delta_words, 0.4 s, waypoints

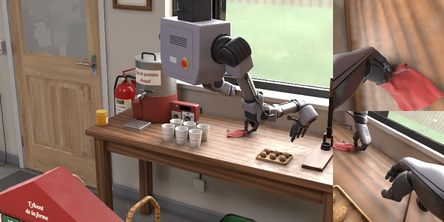R 644 967 2434, -22 96 19, 24 -14 96, 32, tips 15 23 124, 23 70 125, 5 70 125, -13 70 121, -33 71 109. L 448 1026 2686, -44 89 14, -86 -46 20, 0, tips 15 -43 122, 21 -56 125, 5 -54 123, -12 -43 55, -28 -40 51. Base. Camera 1850, 0 32 95, 100 1 0

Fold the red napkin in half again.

R right 0 open 1t500501500i500500500m500499500r500500500l500500500 L right 1 down 1 near 1 tipaway 0t504473485i499518492m500512493r500500500l500500501 B500500500
